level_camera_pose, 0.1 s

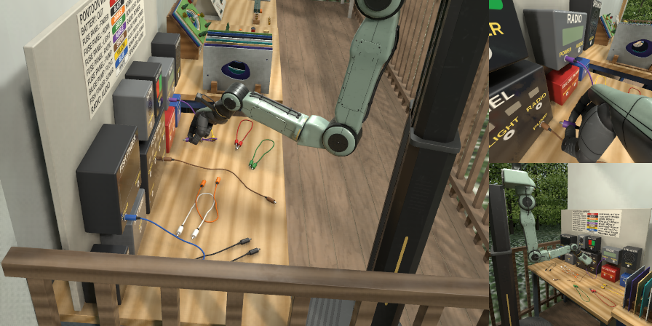R -135 850 1432, -46 86 -22, -18 15 97, 0, tips 22 42 128, 24 68 131, 8 54 76, -14 52 67. Base. Camera 964, 3 54 84, 100 -6 0
R466713608454586478482515597000t500500500i500500500m500500500r500500500 B500500500

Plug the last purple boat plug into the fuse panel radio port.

R461712608451586485498517599000t501508497i501492496
